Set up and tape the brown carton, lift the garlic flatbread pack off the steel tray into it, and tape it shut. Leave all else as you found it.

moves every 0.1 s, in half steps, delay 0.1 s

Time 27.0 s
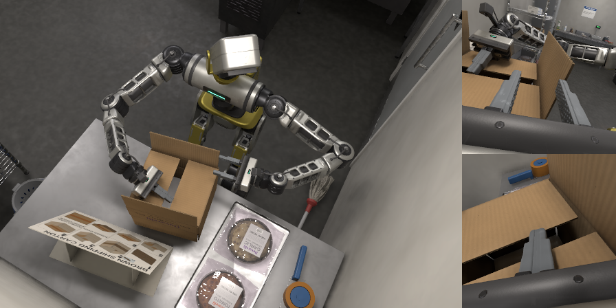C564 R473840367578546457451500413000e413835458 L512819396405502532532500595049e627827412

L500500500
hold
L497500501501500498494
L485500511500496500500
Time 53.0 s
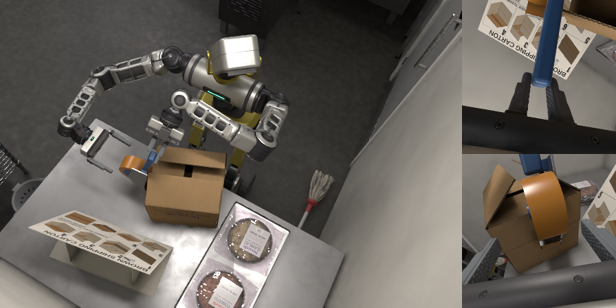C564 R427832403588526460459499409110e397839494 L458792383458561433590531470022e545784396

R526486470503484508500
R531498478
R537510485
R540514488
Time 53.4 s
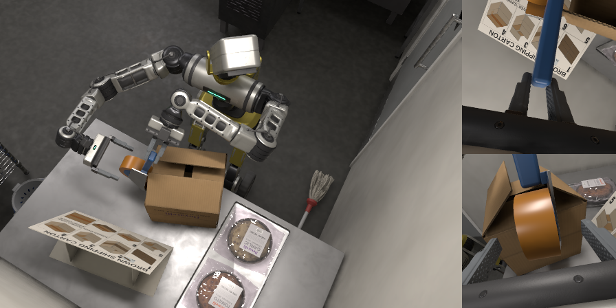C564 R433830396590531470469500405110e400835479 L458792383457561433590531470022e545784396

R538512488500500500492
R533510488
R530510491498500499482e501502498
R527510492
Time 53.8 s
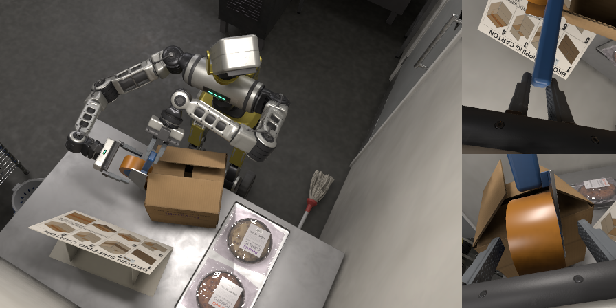C564 R441833393590531470469500405092e401838478 L458792383457561433590531470022e545784396

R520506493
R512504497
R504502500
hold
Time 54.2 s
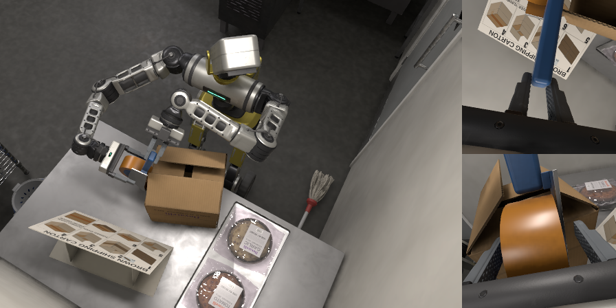C564 R445834392590531470469499405092e401838478 L458792383457561433590531470022e545784396

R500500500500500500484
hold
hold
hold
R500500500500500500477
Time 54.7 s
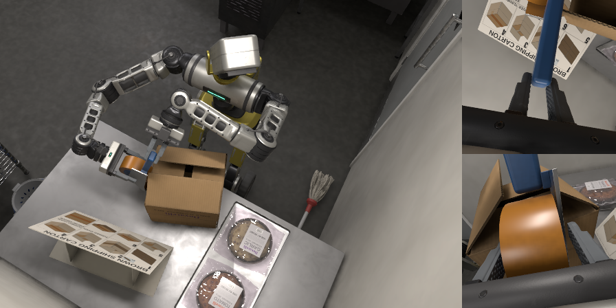C564 R445834392590531470469499405076e401838478 L458792383458561433590531470022e545784396

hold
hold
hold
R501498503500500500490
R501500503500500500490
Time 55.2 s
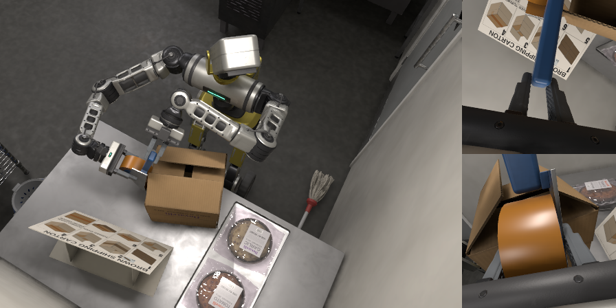C564 R444834392590530470469499405058e401838477 L458792383457561433590531470022e545784396

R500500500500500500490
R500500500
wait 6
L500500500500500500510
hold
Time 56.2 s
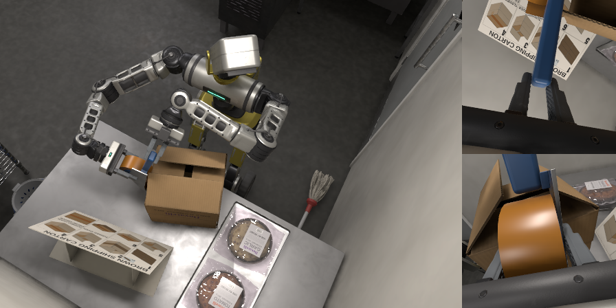C564 R445834392590531470469500405058e401838478 L458792383457561434590531470022e545784396

L499500502500500500517
hold
L502500501
hold
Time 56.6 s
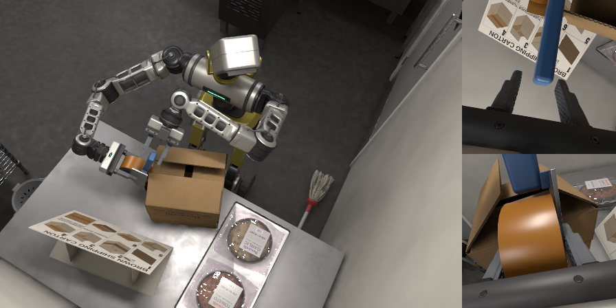C564 R444835392590531470469500405058e401838478 L458792383458562434590531470047e544784396

R494494500 L493502501500500500503
R482490501 L479504504
R472488504 L468508504
R470488505 L465508505
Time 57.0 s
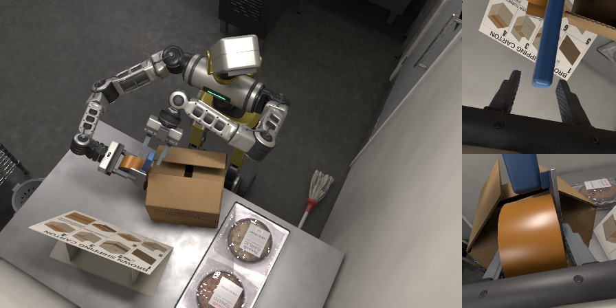C564 R443834392590531470469500405058e401838477 L456792384457562434590531470050e543784397

R472486504 L465508505
R475484503 L469510507
R482480501 L474512504
R493478501 L481514505499500502500
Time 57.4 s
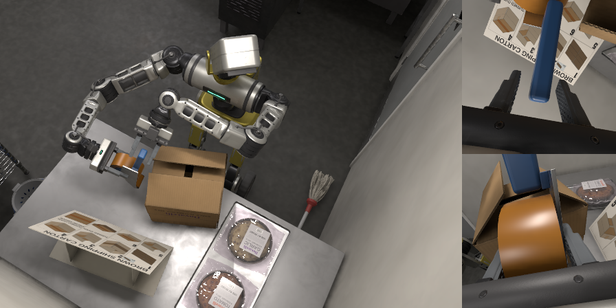C564 R436831393590531470469500405058e401836477 L448794385458562434591530471050e536784399

R498474499 L486516503
R501474498 L488518503
R500474500 L488520503
R500474500 L488520503
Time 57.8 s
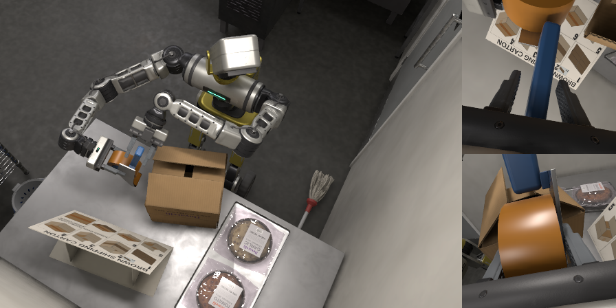C564 R435827393590531470469500405058e401833476 L445798385457561433590531470050e533786400

R498474499 L487518505
R499474497 L486516503
R501480498 L490512502
R502490501 L497506501
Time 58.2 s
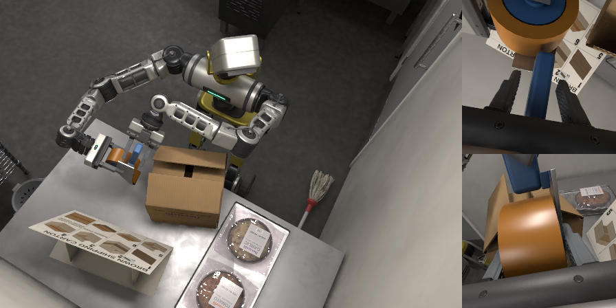C564 R435821393590531470469500405058e401831474 L442802386457561433590531470050e531787400

hold
hold
hold
R500498500 L500500500500500500477
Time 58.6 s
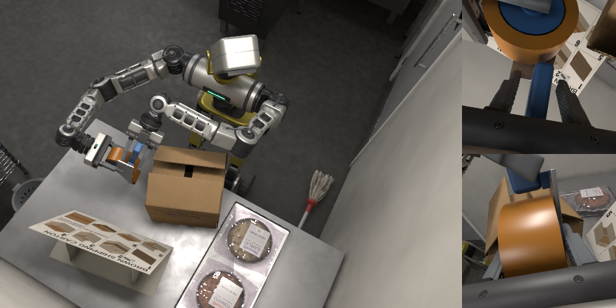C564 R435820393590531470469500405058e401830474 L441803386457561433590531470050e531788400

hold
hold
hold
L499498502500500500480
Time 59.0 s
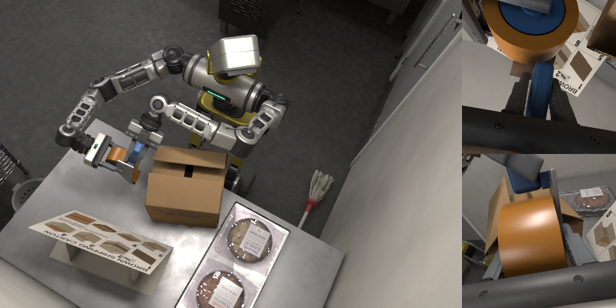C564 R435820393590531470469500405058e401830474 L441803386457561433590531470027e531788400

hold
hold
L502500501
L502500501500500500490
L500500500500500500490
